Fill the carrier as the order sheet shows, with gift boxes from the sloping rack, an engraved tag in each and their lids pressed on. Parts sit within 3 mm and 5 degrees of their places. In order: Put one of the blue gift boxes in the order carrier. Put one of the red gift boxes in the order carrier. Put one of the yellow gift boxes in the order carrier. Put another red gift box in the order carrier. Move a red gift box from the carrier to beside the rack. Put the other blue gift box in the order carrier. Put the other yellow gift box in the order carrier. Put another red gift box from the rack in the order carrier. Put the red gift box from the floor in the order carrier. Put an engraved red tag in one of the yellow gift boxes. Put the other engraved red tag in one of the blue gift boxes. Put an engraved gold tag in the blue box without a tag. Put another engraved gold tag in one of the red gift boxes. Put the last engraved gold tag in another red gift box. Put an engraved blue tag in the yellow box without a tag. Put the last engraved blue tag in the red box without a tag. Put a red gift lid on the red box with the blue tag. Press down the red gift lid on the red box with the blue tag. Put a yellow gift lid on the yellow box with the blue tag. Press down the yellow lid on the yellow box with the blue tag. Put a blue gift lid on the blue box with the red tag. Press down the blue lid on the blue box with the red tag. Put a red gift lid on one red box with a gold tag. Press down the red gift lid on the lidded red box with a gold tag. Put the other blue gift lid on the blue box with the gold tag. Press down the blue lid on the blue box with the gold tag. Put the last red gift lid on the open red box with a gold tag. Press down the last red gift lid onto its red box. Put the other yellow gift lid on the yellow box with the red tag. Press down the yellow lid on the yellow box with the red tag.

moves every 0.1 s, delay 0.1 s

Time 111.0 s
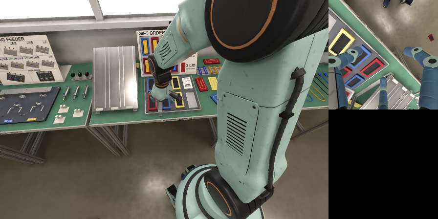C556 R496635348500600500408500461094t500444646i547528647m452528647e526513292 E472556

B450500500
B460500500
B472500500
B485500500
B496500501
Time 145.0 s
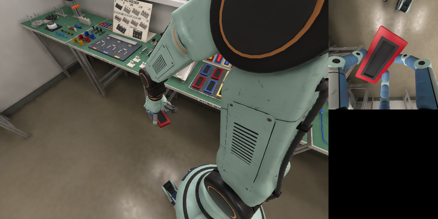C556 R490637333500600500412500453054t500454647i523519645m478519644e525511285 E472556

B500500419
B500500417
B500500415
B500500415
B500500416
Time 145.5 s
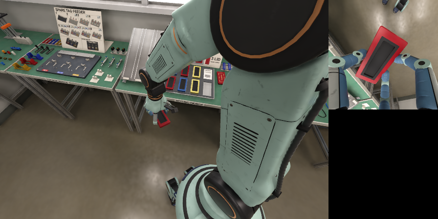C556 R490637333500600500412500453054t500454647i523519645m478519644e525511285 E472556

B500500413
B500500415
B500500414
B500500415
B500500415
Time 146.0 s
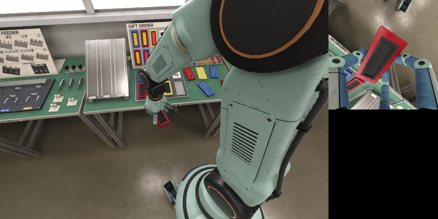C556 R490637333500600500412500453054t500454647i523519645m478519644e526511286 E472556

B500500417
B500500419
B500500421
B500500424
B500500426
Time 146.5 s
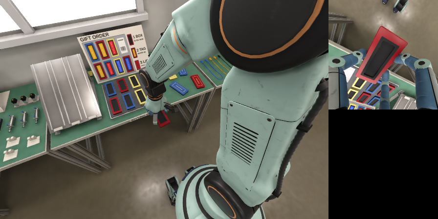C556 R490637333500600500412500453054t500454647i523519645m478519644e525511285 E472556

B500500430
B500500433
B500500436
B500500440
B500500443
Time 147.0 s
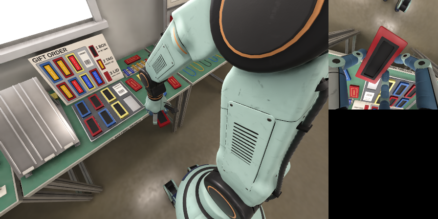C556 R490637333500600500412500453054t500454647i523519645m478519644e525511285 E472556

B500500447
B500500450
B500500455
B500500460
B500500465
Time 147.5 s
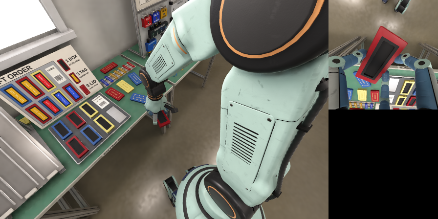C556 R490637333500600500412500453054t500454647i523519645m478519644e525511285 E472556

B500500469
B500500474
Ri496490497 B500500480
B500500485
B500500490
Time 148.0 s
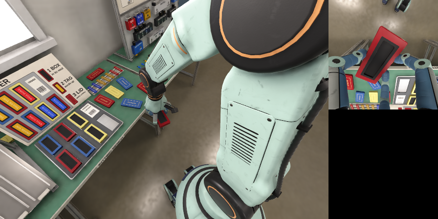C556 R490637333500600500412500453054t500454647i523519644m478519644e525511285 E472556

hold
B503500502
B512500511
B523500522
B534501532
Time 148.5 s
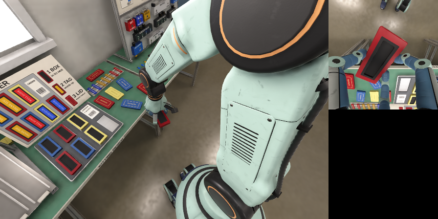C556 R489637334500600501412500453054t500454647i523519644m478519644e526511286 E472556

B544502541
B552502548
B558503555
B562503560
B565504562
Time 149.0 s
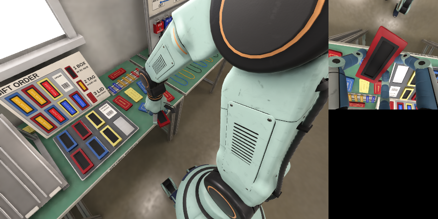C556 R489637333500600500412500453053t500454647i523519644m478519644e527511283 E472556

B566504562
B565504562
B562504560
B558503556
B552502550
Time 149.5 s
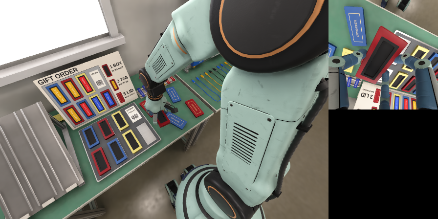C556 R490637333500600500412500453053t500454647i523519644m478519644e527511283 E472556

B544502542
B535501533
B525501524
B514500514
hold
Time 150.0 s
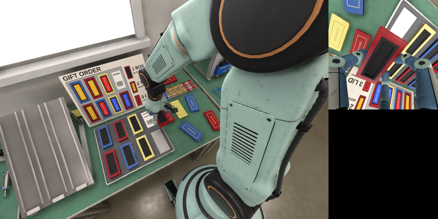C557 R490637333500600500412500453053t500454647i523519644m478519644e526511284 E472556

hold
hold
hold
hold
hold
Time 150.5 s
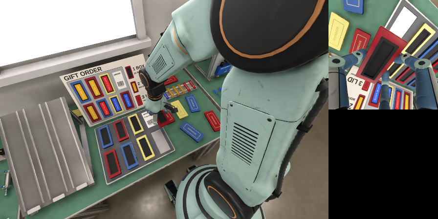C556 R490637333500600500412500453053t500454647i523519644m478519644e526511285 E472556

hold
R500503496
R500506492
R501512486
R501516480501501499500
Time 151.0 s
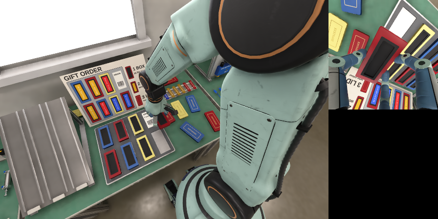C556 R490639331500600500412500453053t500454647i523519644m478519644e525511285 E472556

R501520476
R501522473501501500500
R502522474501501500500
R502522475
R501521480
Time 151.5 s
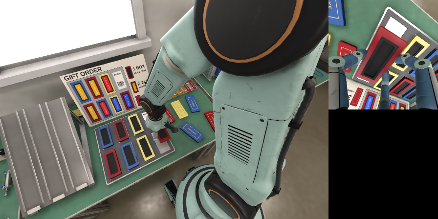C556 R490650318501600502411502455053t500454647i523519644m478519644e522512286 E472556

R500519487500501500500
R500519492i497490498
R500518495500500500500
R501516498
R501512500i495492497
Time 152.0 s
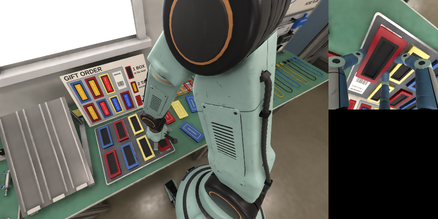C556 R491661312501600503411502455053t500454647i523519644m478519644e514516291 E472556

R501506500
hold
hold
hold
R499502501
R499505501
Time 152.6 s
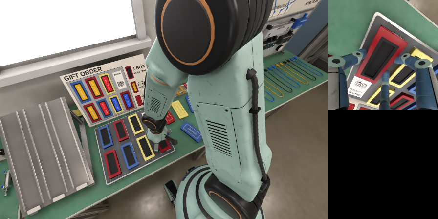C556 R491663312501600503410502455053t500454647i523519644m478519644e512518294 E472556

R499506501
R499505501t500513498i496494499m504494498
R499503501t500504500i499498500m501498500
Rt500499500i501500500m499500500
Rt500497500i502501500m497501500
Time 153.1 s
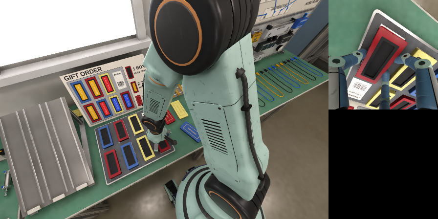C556 R490666312501600502410502455054t500454647i523520644m479519644e510520296 E472556

hold
hold
hold
Rt500503500i507502501m492502501
Rt500506500i509501502m490502502
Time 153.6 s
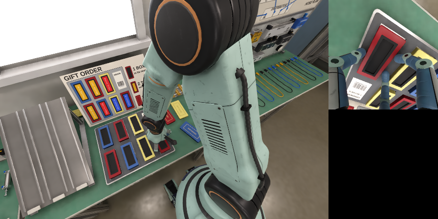C556 R490666313501600503410502455059t500451647i525521644m476521644e510520296 E472556

Rt500506500i509501502m490501502
Ri506500501
hold
Rt500504500i503499500
hold
